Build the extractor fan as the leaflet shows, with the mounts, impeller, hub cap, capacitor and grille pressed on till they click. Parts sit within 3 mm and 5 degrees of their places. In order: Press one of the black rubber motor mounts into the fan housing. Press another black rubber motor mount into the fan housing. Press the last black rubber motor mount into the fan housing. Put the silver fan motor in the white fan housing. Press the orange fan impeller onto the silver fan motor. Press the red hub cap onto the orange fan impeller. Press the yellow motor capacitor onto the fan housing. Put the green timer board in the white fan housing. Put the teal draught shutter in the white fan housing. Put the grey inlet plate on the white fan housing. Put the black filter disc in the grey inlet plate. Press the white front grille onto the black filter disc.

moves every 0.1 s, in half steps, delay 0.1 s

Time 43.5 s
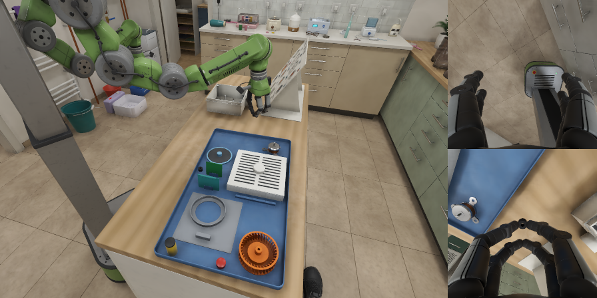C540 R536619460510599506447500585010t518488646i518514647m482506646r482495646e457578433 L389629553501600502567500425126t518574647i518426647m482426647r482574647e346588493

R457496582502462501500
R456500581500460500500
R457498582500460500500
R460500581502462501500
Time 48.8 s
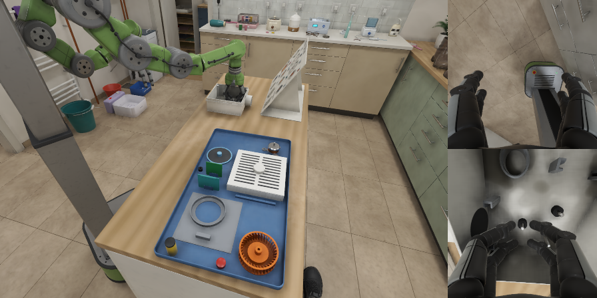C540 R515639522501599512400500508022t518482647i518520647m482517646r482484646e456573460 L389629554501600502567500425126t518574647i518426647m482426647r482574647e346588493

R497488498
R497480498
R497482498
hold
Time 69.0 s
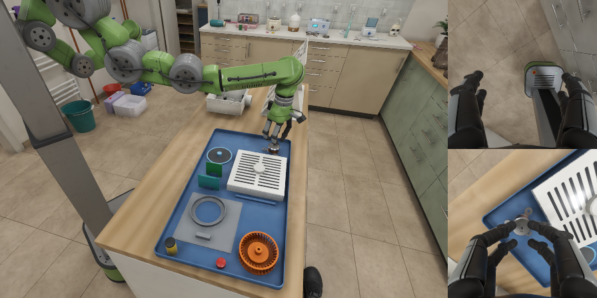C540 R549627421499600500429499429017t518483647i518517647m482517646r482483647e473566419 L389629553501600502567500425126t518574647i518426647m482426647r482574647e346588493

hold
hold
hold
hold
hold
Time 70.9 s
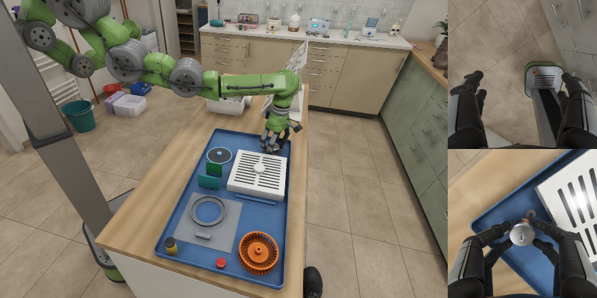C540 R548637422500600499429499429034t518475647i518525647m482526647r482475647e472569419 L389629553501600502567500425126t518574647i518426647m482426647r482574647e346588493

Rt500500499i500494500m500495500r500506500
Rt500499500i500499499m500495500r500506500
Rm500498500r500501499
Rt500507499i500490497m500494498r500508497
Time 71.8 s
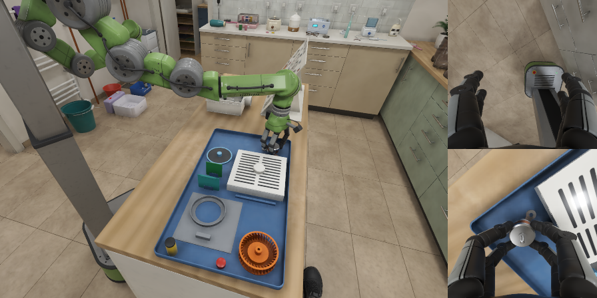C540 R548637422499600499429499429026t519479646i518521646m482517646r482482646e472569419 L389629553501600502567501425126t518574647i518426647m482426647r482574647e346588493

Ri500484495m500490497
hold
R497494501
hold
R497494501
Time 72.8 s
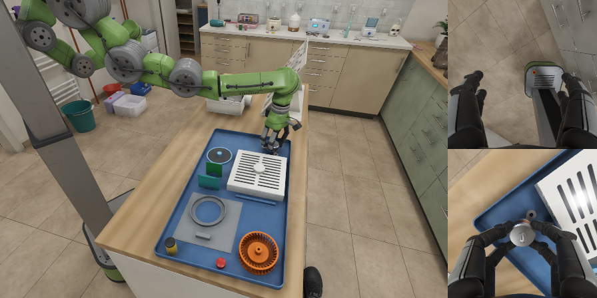C540 R548634424500600500427500431026t519479646i518521647m482517646r482483646e472569420 L389629553501600502567501425126t518574647i518426647m482426647r482574647e346588493

R458430577499526502500t499511496i500480492m500487495r500516494
R455430590499530502500t499513495i500478491m500485494r500518493
R454436594500532500500i500477491
R452448597500532500500i500478492
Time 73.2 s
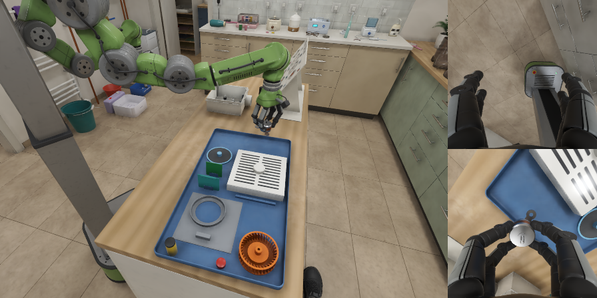C540 R539619443501600500414500449026t519479646i518521646m482517645r482483646e464569428 L389629553501600502567501425126t518574647i518426647m482426647r482574647e346588493

R450460601501532503500
R449472605501532503500
R448482607501532503500
R448490607500530500500
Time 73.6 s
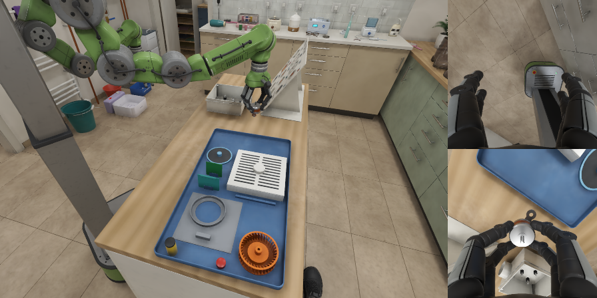C540 R531614461500600499406500467026t519479646i518521646m482517645r482483646e461569434 L389629553501600502567501425126t518574647i518426647m482426647r482574647e346588493

R447496606500530500500
R447500606502530501500
R447500606502532501500
R447502606502532501500
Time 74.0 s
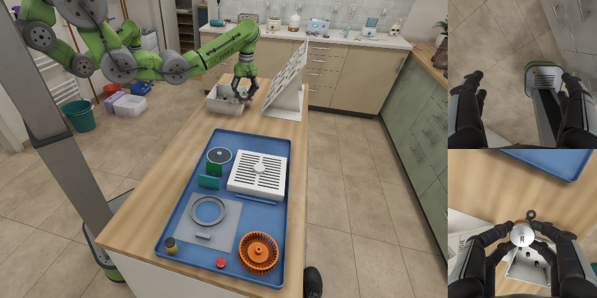C540 R522613483500600499401500488026t519479646i518521646m482517645r482483646e457571443 L389629554501600502567500425126t518574647i518426647m482426647r482574647e346588493

R447506606502530501500
R449508603500530500500
R450514601500530500500
R454532591503528499500
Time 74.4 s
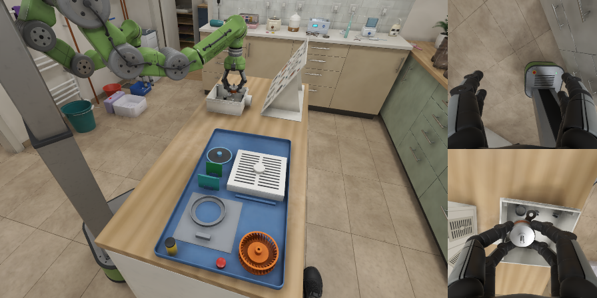C540 R511616508499600499401500513026t519479646i518521646m482517645r482483646e454571457 L389629554501600502567500425126t518574647i518426647m482426647r482574647e346588493

R459550578503522499500
R473560549503514499500
R488558523
R498538503t499513495i501477491m501486495
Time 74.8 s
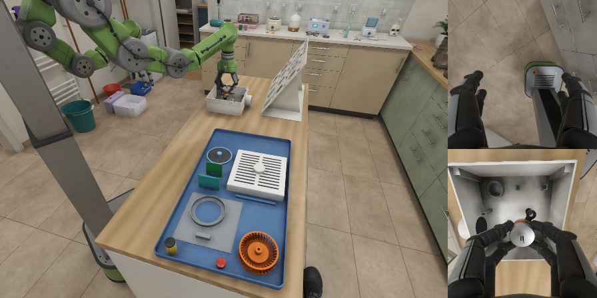C540 R505628520499600499403500524026t519479646i518521646m482517645r482483646e452574462 L389629554501600502567500425126t518574647i518426647m482426647r482574647e346588493

R499512497
hold
hold
hold
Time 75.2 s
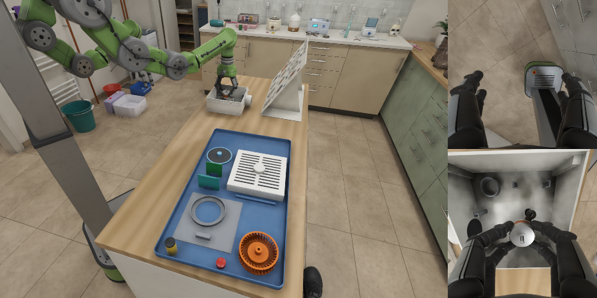C540 R505630520500600500403500524026t519479646i518520646m482517645r482483646e452575462 L389629554501600502567500425126t518574647i518426647m482426647r482574647e345588493

hold
R501498498
R502500497
hold
hold
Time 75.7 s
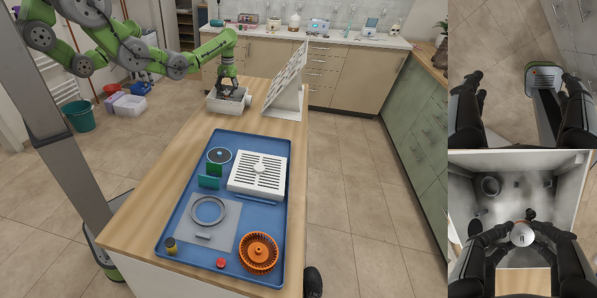C540 R506630520500600500403500524026t519479646i518520646m482517645r482483646e452575462 L389629554501600502567500425126t518574647i518426647m482426647r482574647e346588493

hold
R498500499
R499502502
R501502503
hold
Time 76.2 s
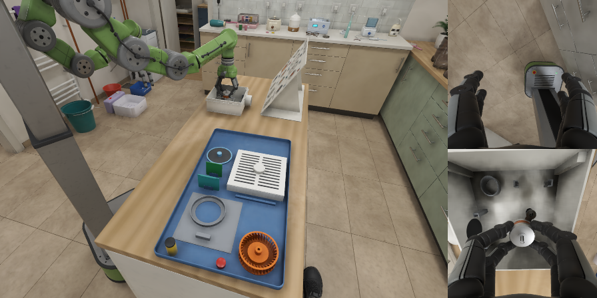C540 R506631520499600500403499524026t519479646i518520646m482517645r482483646e452575462 L389629554501600502567500425126t518574647i518426647m482426647r482574647e346588493

hold
R497496498
hold
R497502498
R498508499
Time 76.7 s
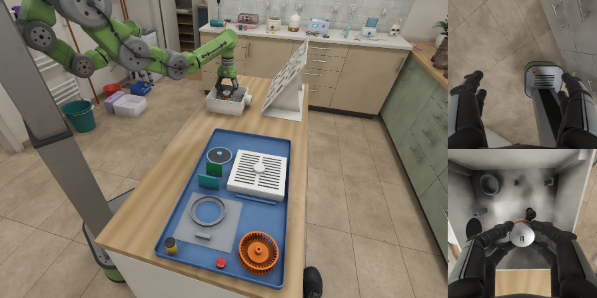C540 R506631520500600500403500524026t519479646i518520646m482517645r482483646e452575462 L389629554501600502567500425126t518574647i518426647m482426647r482574647e346588493

R498512499
R498510499
R498510499
R498508499
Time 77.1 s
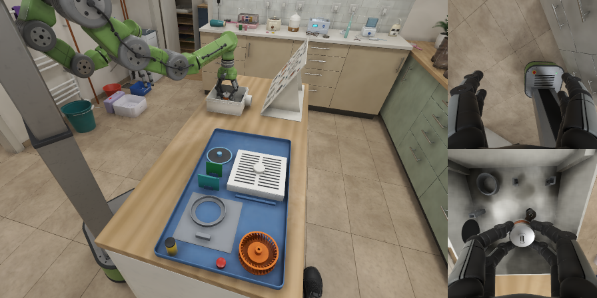C540 R506634520499600500403499524026t519479646i518520646m482517646r482483646e452576462 L389629554501600502567500425126t518574647i518426647m482426647r482574647e346588493

R498504499
hold
hold
Rt500507498i500488496m500493498r500509497
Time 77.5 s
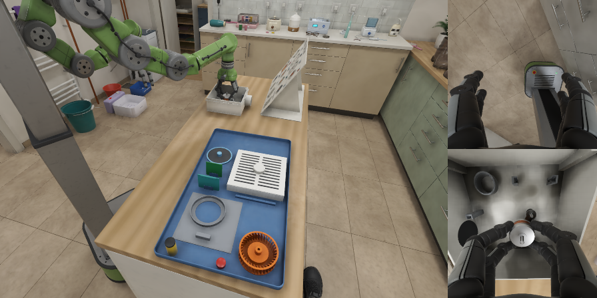C540 R506635521500600500403500524025t519479646i518520646m482517646r482483646e452576462 L389629554501600502567500425126t518574647i518426647m482426647r482574647e346588493

Rt500501500i500499500m500500501r500501500
Rt500499500i500501500m500501500r500499500
R497500498t500499500i500501500m500501500r500499500
Rt500498499i500502499m500502499r500498499
Rt500498500i500502500m500503500r500498500
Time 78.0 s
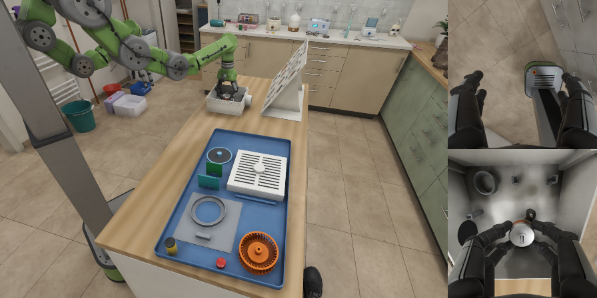C540 R505635521500600500403500524031t519476646i518523647m482519646r482480646e452576462 L389629554501600502567500425126t518574647i518426647m482426647r482574647e346588493

Rt500497500i500503500m500504500r500497500
R499498497r500498500
R499490497t500499500m500501500
R499476497t500501500m500501500r500498500
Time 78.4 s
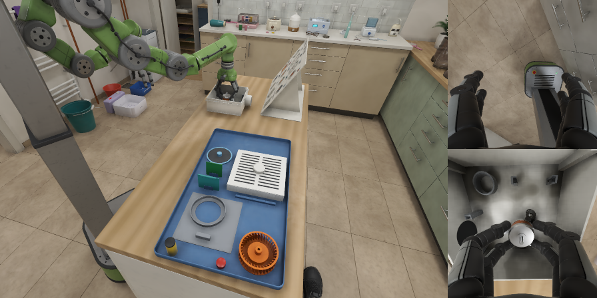C540 R505635521499600500403500524036t519473646i518525647m482522646r482478646e452576462 L389629554501600502567500425126t518574647i518426647m482426647r482574647e346588493

R498458499m500502500r500497500
R499444497m500503500
R499442497t499500500r500498500
R501450498
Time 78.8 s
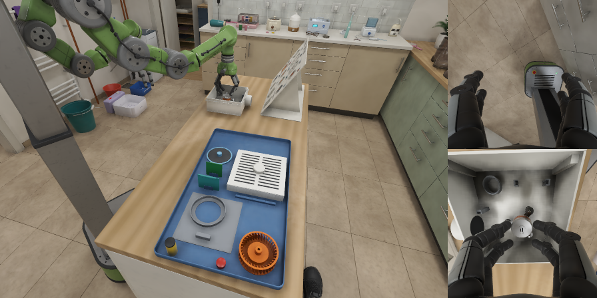C540 R505626521500600500403500524035t519475646i518526647m482524646r482475646e452574462 L389629554501600502567500425126t518574647i518426647m482426647r482574647e346588493

R500466500
R498484499m500501500
hold
hold
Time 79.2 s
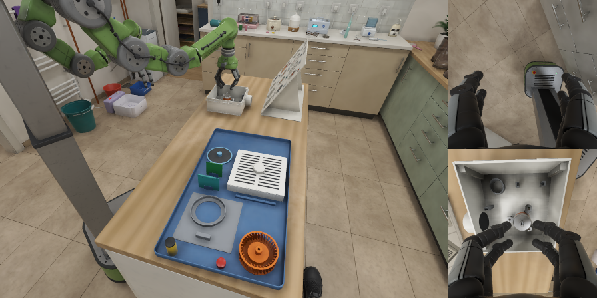C540 R506620521500600500403500524035t518474646i518526647m482526646r482474646e453572463 L389629554501600502567500425126t518574647i518426647m482426647r482574647e346588493

R502492475500506500500t500497500i500503500m500503500r500497500
R505486448500512500500t500491500i500509500m500509500r500491500
R506492416500518500500t500486500i500514500m500514500r500486500
R508500394500522500500t500483500i500517500m500517500r500483500
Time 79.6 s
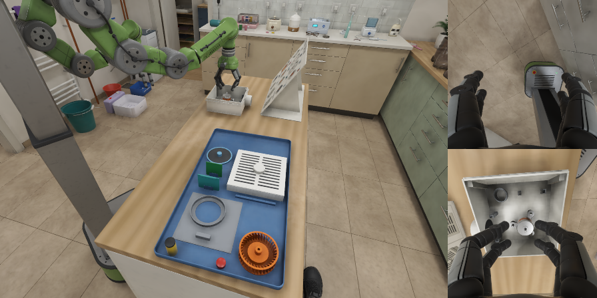C540 R507619512500600500405500531051t518466646i518533647m482533646r482467647e451575457 L389629554501600501567500425126t518574647i518426647m482426647r482574647e346588493

R510506383499526502500t500483500i500518500m500518500r500482500
R510506383499526502500t500483500i500518500m500518500r500482500
R510506383497526501500t500486500i500515500m500515500r500485500
R509506385497526501500
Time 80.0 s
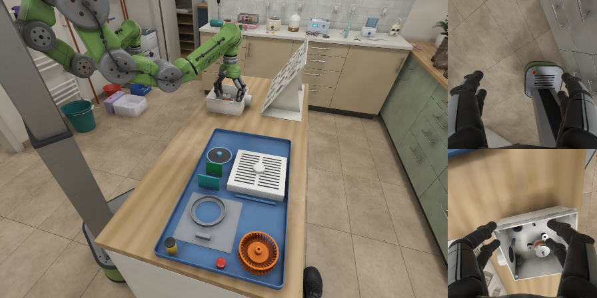C540 R509620488500600501412500547094t518445647i518555647m482555647r482445647e447581444 L389629553501600502567500425126t518574647i518426647m482426647r482574647e346588493

R509504385497526501500
R510504383499526502500
R510506383499526502500
R510506383497526501500
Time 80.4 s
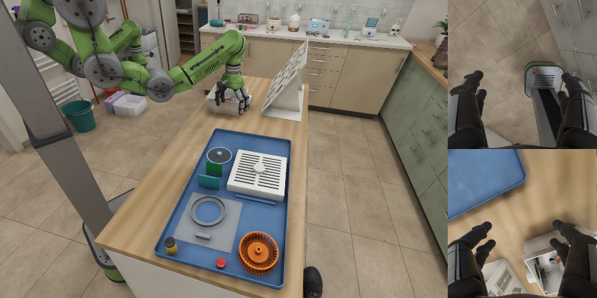C540 R511621467500600501421499561102t518441647i518559647m482559647r482441647e444583435 L389629554501600501567500425126t518574647i518426647m482426647r482574647e346588493

R509506382497524501500
R510506383498526499500
R510506383498526499500
R510506383497526501500
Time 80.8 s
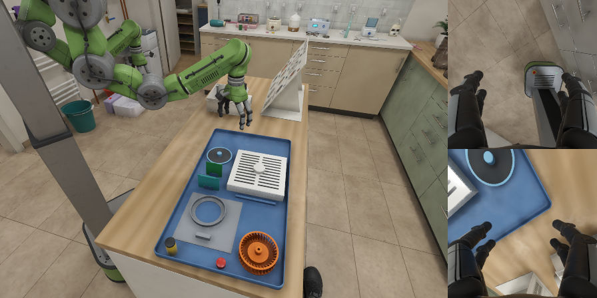C540 R514623440500600501435499576102t518441647i518559647m482559647r482441647e441585424 L389629553501600502567500425126t518574647i518426647m482426647r482574647e346588493

R512504384499524502500
R511506386499524502500
R509506385498526499500
R508504387498526499500
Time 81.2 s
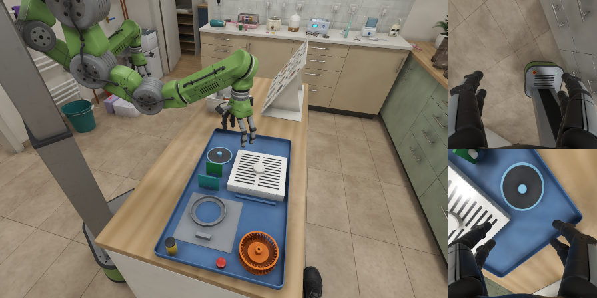C540 R516624419499600501447499585102t518441647i518559647m482559647r482441647e442585419 L389629553501600502567500425126t518574647i518426647m482426647r482574647e346588493

R509502385498526499500
R509504385497526501500
R509504385498526499500
R509504385498524499500
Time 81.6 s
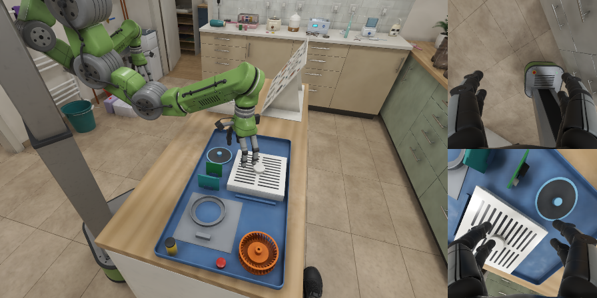C540 R519625395499600501464499593102t518441647i518559647m482559647r482441647e445585411 L389629553501600502567500425126t518574647i518426647m482426647r482574647e346588493

R508502387498524499500
R507502388498526499500
R507504388498526499500
R508504387498526499500
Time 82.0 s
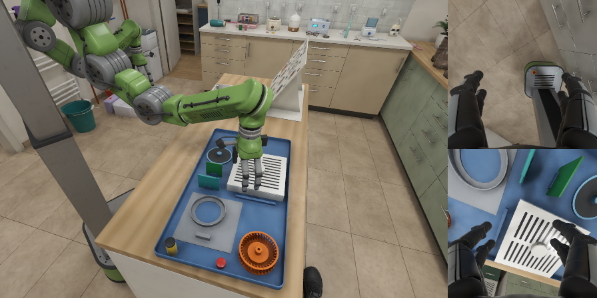C540 R521626369499600501483499599102t518441647i518559647m482559647r482441647e451583399 L389629553501600502567500425126t518574647i518426647m482426647r482574647e346588493

R508504387498526499500
R508504387497526498500
R508504387497524498500
R510502388498524499500
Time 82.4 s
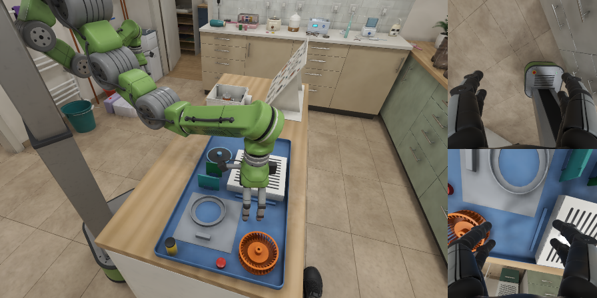C540 R523628348499600501499499600102t518441647i518559647m482559647r482441647e456579390 L389629553501600502567500425126t518574647i518426647m482426647r482574647e346588493

R510500388498526499500
R510500392497524498500
R507500407497520498500e526424441 Le500502500
R506500431497516498500
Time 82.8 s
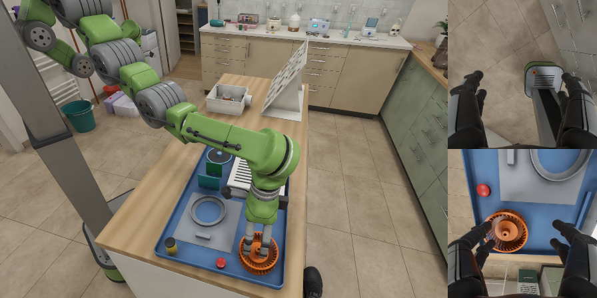C540 R525629322499600501518499598102t518441647i518559647m482559647r482441647e464564372 L389629553501600502567500425126t518574647i518426647m482426647r482574647e346588493

R504498464
hold
R499498502499500497500
hold
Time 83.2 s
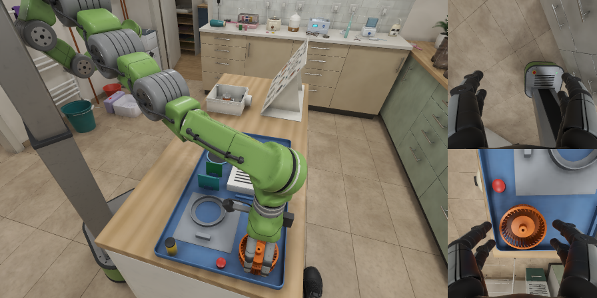C540 R525629317500600500522500598102t518441647i518559647m482559647r482441647e466559369 L389629553501600502567500425126t518574647i518426647m482426647r482574647e346588493

hold
hold
hold
hold
R498498503
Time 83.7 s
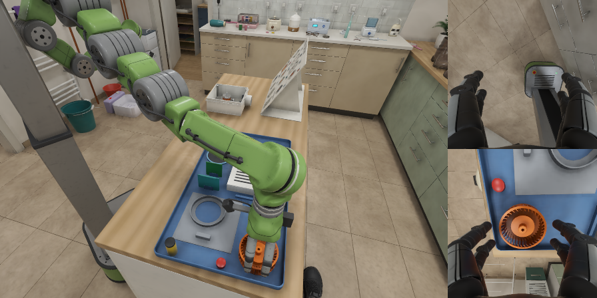C540 R525629317500600500522500598102t518441647i518559647m482559647r482441647e466559369 L389629553501600502567501425126t518574647i518426647m482426647r482574647e346588493

hold
hold
hold
R498514499e504510498 Le502508501
R500528500
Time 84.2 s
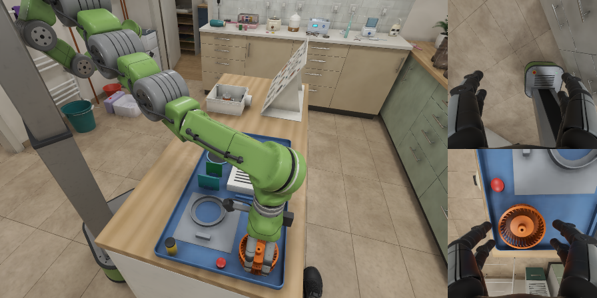C540 R525629318500600500522500598102t518441647i518559647m482559647r482441647e466559369 L389629553501600502567500425126t518574647i518426647m482426647r482574647e346588493

R499532502
R501520498
R497514501
R497502501
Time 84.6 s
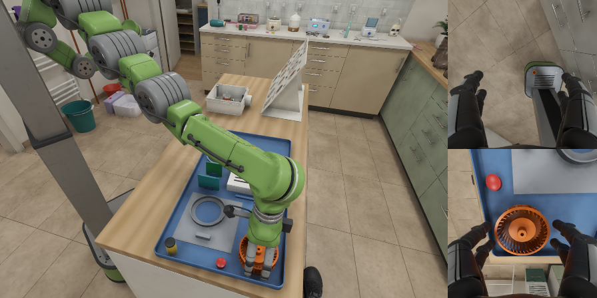C540 R526635318500600501522499598102t518441647i518559647m482559647r482441647e467559368 L389629553501600502567501425126t518574647i518426647m482426647r482574647e346589493

hold
hold
hold
hold
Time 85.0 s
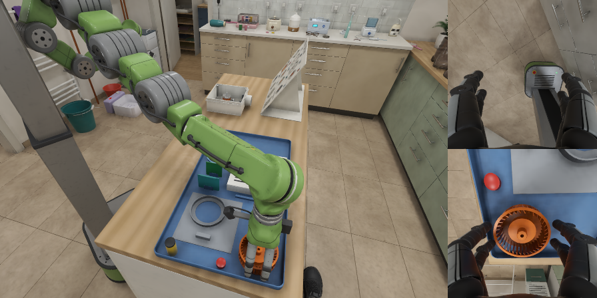C540 R526636318500600500522500598102t518441647i518559647m482559647r482441647e467560369 L389629553501600502567500425126t518574647i518426647m482426647r482574647e346589493

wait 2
Rt500506500i500496500m500495500r500504500
hold
Ri500496500m500495500r500504500
Ri500496500m500495500r500504500
Ri500496500m500495500r500504500
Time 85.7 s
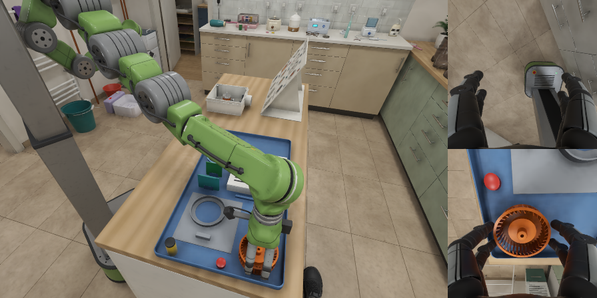C540 R526636318500600500522500598093t518446647i518555647m482554646r482445647e467560369 L389629553501600502567500425126t518574647i518426647m482426647r482574647e346589493

Rt500502500i500496500m500495500r500504500
Rt500503500i500496500m500495500r500505500
Rt500501500i500496500m500499500
Rt500498500i500501500r500499500
Rt500509500i500487500m500486500r500513500
Rt500519500i500473498m500472498r500527498
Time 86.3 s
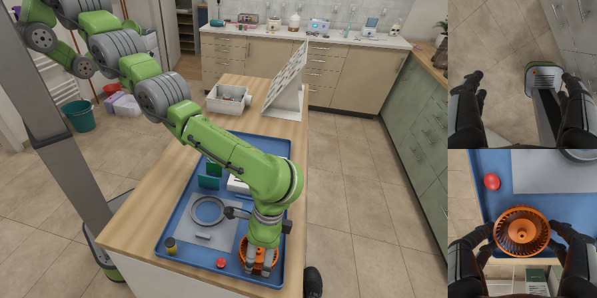C540 R526636318500600500522500598087t518447647i518550647m482549646r482449647e467560369 L389629553501600502567500425126t518574647i518426647m482426647r482574647e346589493

Rt500527498i500463494m500462494r500538494
hold
Rr500537494
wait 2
R493484522500496500500
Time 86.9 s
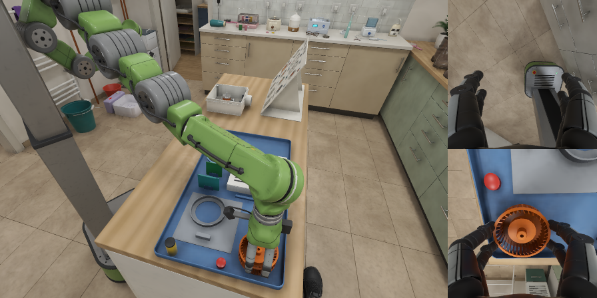C540 R526636318500600500522500598083t519450647i518548647m482547647r482451647e467560369 L389629553501600502567500425126t518574647i518426647m482426647r482574647e346589493

R490470548500490500500
R489466581500482500500
R486466600500478500500
R483468612502476501500
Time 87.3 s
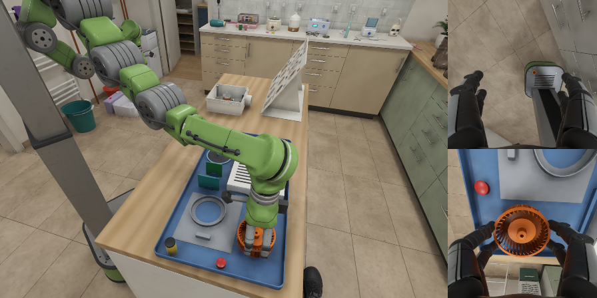C540 R524630332500600500511500599083t519450647i518548647m482547647r482451647e461572380 L389629553501600502567501425126t518574647i518426647m482426647r482574647e346589493

R485470613502474501500
R488472611501474503500
R489472610501474503500
R488470611502474501500
